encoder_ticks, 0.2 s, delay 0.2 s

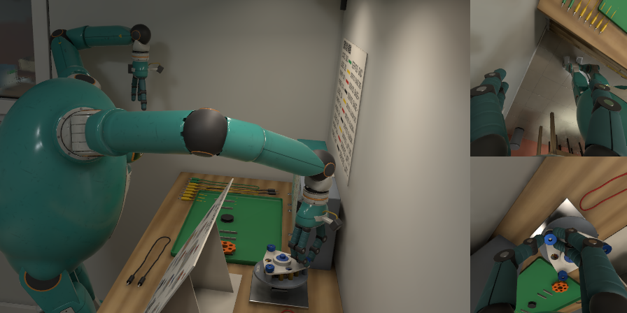R joints 101 81 -106 78 -70 70 -8, 508 -462 101, -1 0 -100, -94 -35 1, 12, tips 0 -15 145, 12 15 147, -12 15 146. L joints 89 123 -51 132 -55 97 -53, 253 375 299, 0 0 -100, 0 -100 0, 126, tips 0 75 145, 12 -74 147, -12 -74 147. Torso joints 467. Base. Camera -59 -1386 691, 35 88 -31, 94 -34 7
3201,2973,841,2940,1256,2843,1952,12,0,-15,145,12,15,147,-12,15,146,3059,3445,1466,3553,1418,3149,1449,126,0,75,145,12,-74,147,-12,-74,147,467,0,0,2048

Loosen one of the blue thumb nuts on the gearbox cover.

3224,2967,803,2933,1277,2831,2368,20,0,-19,146,12,19,147,-12,19,147,3058,3445,1464,3552,1417,3148,1448,126,0,75,145,12,-74,147,-12,-74,147,467,0,0,2048
